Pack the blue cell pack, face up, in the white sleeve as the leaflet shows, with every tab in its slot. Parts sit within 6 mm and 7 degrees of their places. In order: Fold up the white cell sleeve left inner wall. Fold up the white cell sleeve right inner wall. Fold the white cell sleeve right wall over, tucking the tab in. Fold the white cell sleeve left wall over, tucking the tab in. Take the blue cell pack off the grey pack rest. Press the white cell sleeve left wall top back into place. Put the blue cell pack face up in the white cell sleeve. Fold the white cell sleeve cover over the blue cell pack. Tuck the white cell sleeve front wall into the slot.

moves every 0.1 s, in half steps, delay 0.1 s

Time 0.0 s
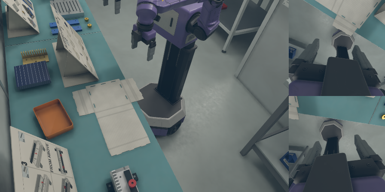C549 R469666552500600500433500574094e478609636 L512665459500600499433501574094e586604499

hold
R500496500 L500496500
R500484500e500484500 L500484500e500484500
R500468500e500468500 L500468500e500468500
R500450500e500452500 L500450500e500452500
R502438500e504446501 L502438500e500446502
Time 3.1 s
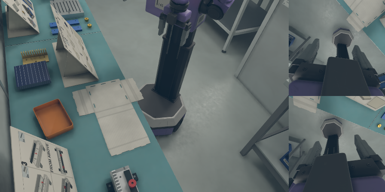C549 R481638527500600500416500554094e468580610 L548636448501600499416501554094e608576506

B500500577
B500500575
B500500569
B500500561
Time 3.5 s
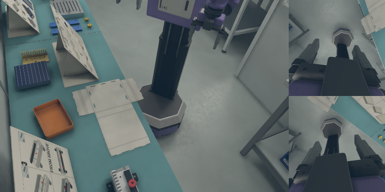C549 R497638509500600500406500534094e465580587 L579636447501600500406501534094e625576517

B500500552
B500500541
R496500501 L496498501 B500500529
R496500501 B500500515
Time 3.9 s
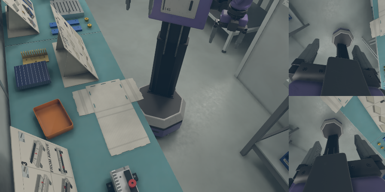C549 R507638500499600500402500522094e466580574 L596636449500600500402501522094e633576524

R495500503 L494500499 B504500504
B514500499
B528500499
B541500499
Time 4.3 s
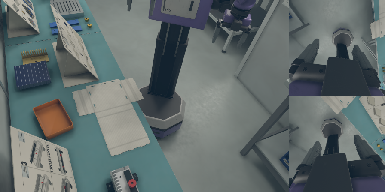C549 R506637497499600499402500521094e465580568 L596635446501600499402501521094e632576519

B551500500
R499504486 B558500500
B562500500
L500498502 B563500500
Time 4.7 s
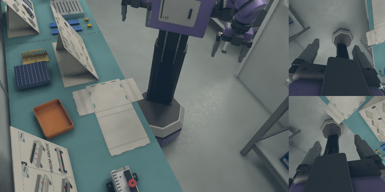C549 R502638474500600500402500521094e461580552 L591636423501600500402501521094e629576502

B559500500
B552500500
B543500500
B531500500
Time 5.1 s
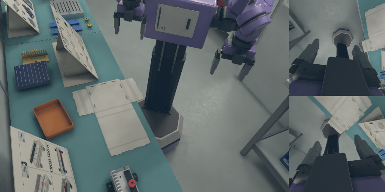C549 R496638448500600500402500521094e455580523 L585636397501600500402501521094e622576474

B517500500
B505500497
B500500489
B499500476
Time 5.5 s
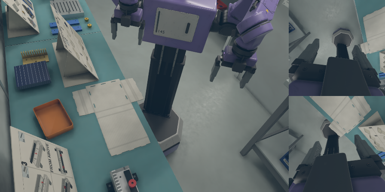C549 R495638445500600500402500522094e454580519 L584636393501600500402501522094e621576469

L498498502 B499500463
L493502495 B500500452
R494502497 B500500442
R496500501 B500500434
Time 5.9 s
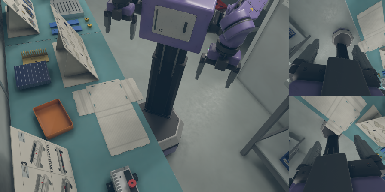C549 R485638453499600500406500533094e453580529 L568636392501600500406501533094e615576464

B500500428
B500500424
L500500502 B500500422
B500500422
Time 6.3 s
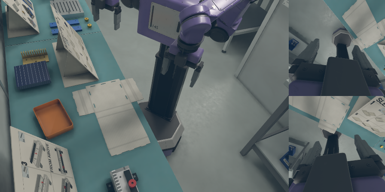C549 R470638471500600500415500553094e455580551 L537636393501600499415501553094e599576453

B500500424
B500500429
B500500436
B500500444
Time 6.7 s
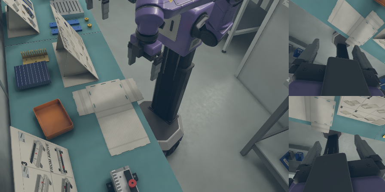C549 R459638491500600500429500570094e462581573 L507636401501600499428501570094e581576446

B500500454
B500500465
L503500496 B500500478
R503500496 B500500490
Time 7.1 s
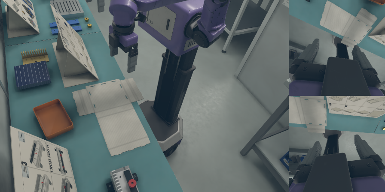C549 R455638504500600500438500578094e469581587 L491636408500600499438501578094e568576443

R503500496 L505500497
hold
hold
hold
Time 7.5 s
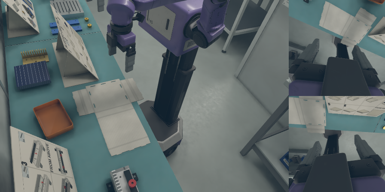C549 R455638505499600500439500579094e470580588 L491636409500600499439501579094e567576443

hold
R505506497500496500500 L499504504500504502500
R514514490500492500500e483508495 L499510504501510504500
R521520484500488500500e471516493 L499516506501514504500
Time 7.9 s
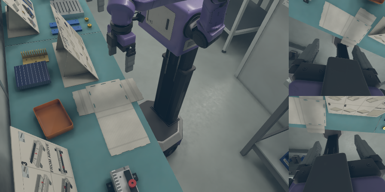C549 R455639504499600500437500578094e469581587 L490637409499600499440500580094e568576443

R526524480500484500496e463522491 L499518506501518504497
R526528480500482500500e460524487 L497522508501520506500
R528532479500480500494e458526484 L496526509503522507500
R531536477500480500500e457528480 L496528513503524509500
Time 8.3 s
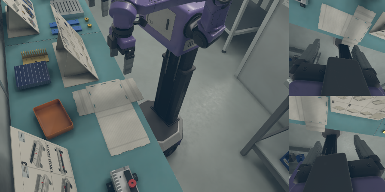C549 R459643501499600500431499572088e464583586 L490640410496600500448498586091e569576441

R533540475498478500500e460528476 L496532513503526509497
R535542474498476500500e467522472 L496534513502528511500
R538546472500474500496 L496538513504530511500
R539548473500472500500 L495542515504532511500
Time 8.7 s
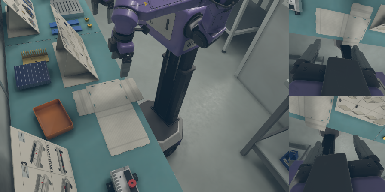C549 R466650497499600500420499560084e457588580 L489646412491600503465494594088e573578436

R542552471500470498500 L495544515504534511497
R544554471498470498500 L495546517502534513500
R544556471498468500495 L494550519502536513500
R543558473500468500500e483516450 L496554522504538513500
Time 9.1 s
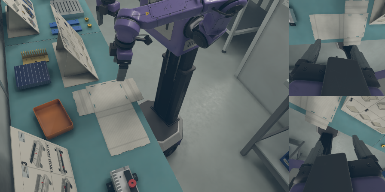C549 R472659492500600500412500547079e455589574 L488653415486599507483491598085e575580432

R545560474500466500500 L496556522504538513496
R545564474500466500500 L496558522504538513500
R545564474498466500495 L494560521504540513500
R545566478498464500500 L494562523504540513500
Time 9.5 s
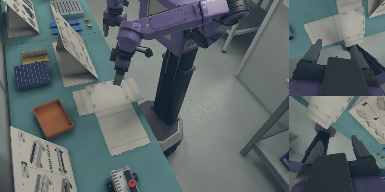C549 R481671487499600500403499526074e452592563 L487664419480597513510488599081e577586424

R542566479498464498497e486528443 L492564523503542515496
R542570481500464498500e486532441 L492566523503540515500
R542572481500464500500e489534439 L492568523503542515500
R542574483497466504500e497530437 L492570523504542513500
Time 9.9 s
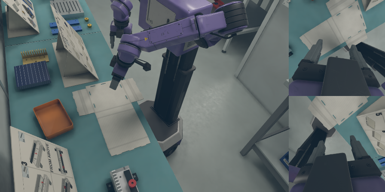C549 R488681484500600500400500507071e451595555 L485674423477595520532488594077e577591419

R542574483497470508497e503524436 L493570525504542513496
R541574487496476511500e517518430 L495572528505542515500
R541574489495480515500e528514426 L495572528505540515500
R541576489495482517500e539510422 L493572525503540515500
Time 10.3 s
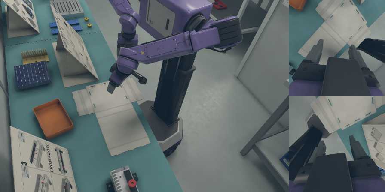C549 R496696481494600498401494489068e453601540 L484688428475592529558490581073e574602411

R543576489494484519497e545512419 L494570523503540515497
R541576489494484519500e554514416 L494570523504540513500
R540574491494484519500e557518419 L493570525504538513500
R536572492495484517500e559522423 L493570525504538513500
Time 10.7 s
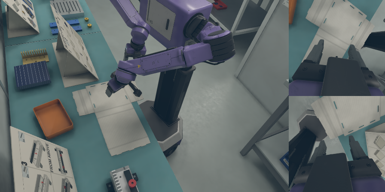C549 R503709479482598495404482479065e461603526 L482701432476590537576494564070e570612406

R534572494495484517497e559526429 L493570525504536513496
R529568495495484517500e556532435 L494566523504536513500
R523566496495484517500e545544441 L494564521502532513500
R519562495495486515500e529556450 L494562519502524511500
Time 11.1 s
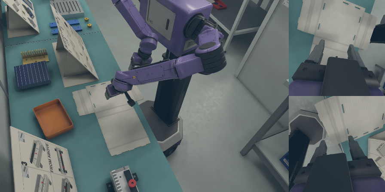C549 R508721478473596490409471471062e471609514 L481712436479587544589499546066e565622404

R513560496495486515500e516564458 L494564519501514506500
R509556497496488513500e508568467 L493562519
R504552499496488513497e505568472 L493560519
R494548497496492513497e500566480 L493558517
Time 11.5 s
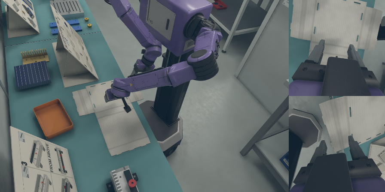C549 R510731478466593485414463465059e473620507 L480723439479586546592501540066e560629403

R487544496496496513500e492562486 L493554515
R481540493496498511500e483560495 L494550513
R479536492496500509500e482558499 L496546511
R481532493497500508500e484550501 L496542511
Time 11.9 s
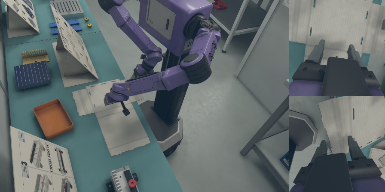C549 R508738477460590483417456464059e472628506 L479731441479586546591501540066e557632404

R483528495497500506500e485540503 L496534509
R491518496497500504500e494526501 L499522508
Re496512501
hold
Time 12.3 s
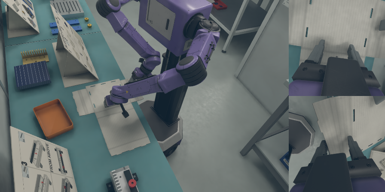C549 R505742476457588481419453465059e470636506 L479737443479586546591501540066e554636405

L500500500
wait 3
L500500500
L500506500
L500510500
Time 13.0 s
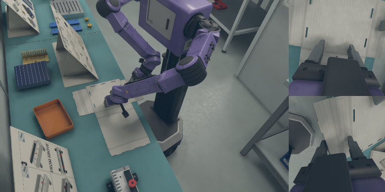C549 R505742476457588481419453465059e470636506 L478737443479586546591501541066e554636405

L500516500
L500516500
L500518500
L502520500
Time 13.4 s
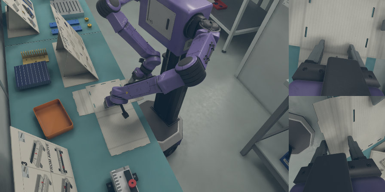C549 R505742476457588481419453465059e470636506 L478738443479586546591501541066e553638405

L502518500
L502516500
hold
hold
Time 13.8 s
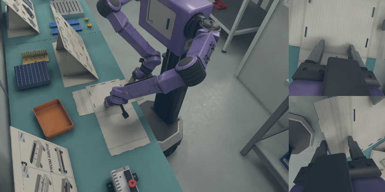C549 R505742476457588481419453465059e470636506 L478738443479586546591501541066e553638405

L502514500
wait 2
R492494497500500498500e484502509
R491488496501500496500e477502514
R491484494503500494500e472500517
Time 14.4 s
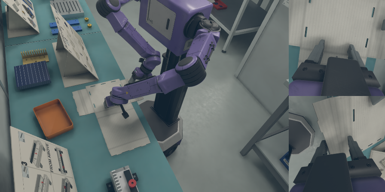C549 R505742476457588481419453465059e469636506 L478738443479586546591501541066e553638405

R493482495503500492500
R493480495504500491500
R493478495504500489500
R491478494504500489500
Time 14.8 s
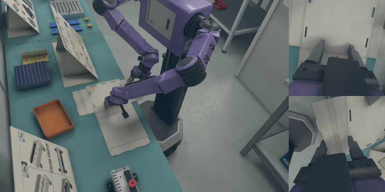C549 R504738475462591483417458464059e465636509 L478738443479586546591501541066e553638405

R489478494504500487500 L502516500
R485476493506500487500
R483476491506500487500
R481478491506500487500
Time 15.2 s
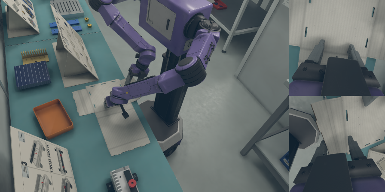C549 R503734475469594486414466462060e460633513 L478738443479586546591501541066e553638405

R481480491504500487500
R482482489504500489500
R482484489504500491500
R481488491503500492500e480502521
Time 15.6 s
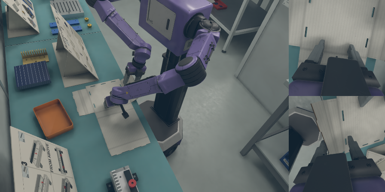C549 R501731474477597489411474461059e455632518 L478738443479586546591501541066e553638405

R483492491503502494500
hold
R491498494500500498500
hold
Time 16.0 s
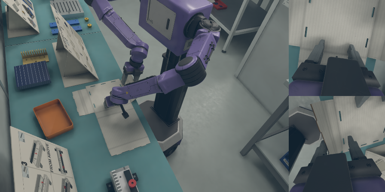C549 R499729473480598491411478461059e452632521 L478738443479586546591501541066e553638405

hold
hold
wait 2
R489502492503502496500
R482502489504502491500
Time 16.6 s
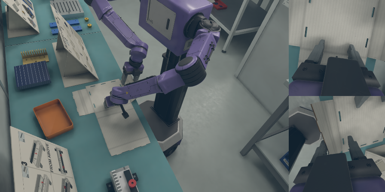C549 R499729473481598491410479461059e451632522 L478738443479586546591501541066e553638405

R476500486506502487500
R474498487507500483500
R474494487509500481500
R472494487508500479500
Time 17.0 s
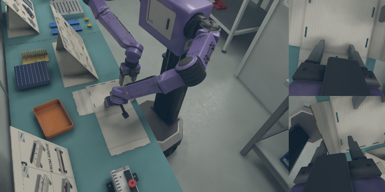C549 R495728471490599496409489460059e448634526 L478738443479586546591501541066e553638405

R470496486508502479500
R472498487508502479500
R472500485510500479500e484526523
R470502484510500479500
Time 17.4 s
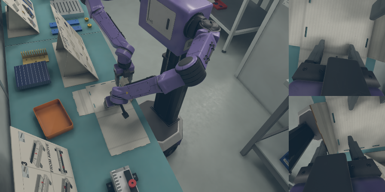C549 R492727470501600500408501461059e445636529 L478738443479586546591501541066e553638405

R470504486510500479500
R472506487508500479500
R474508487508500479500
R476510488507500481500
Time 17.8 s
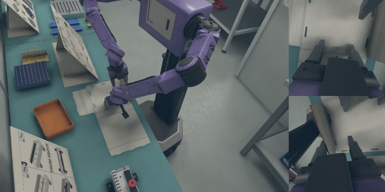C549 R487728468513599506409515461059e443640532 L478738443479586546591501541066e553638405

R477510490507502483500
R479510490507502483500
R481510491506500487500
R485510491504500489500
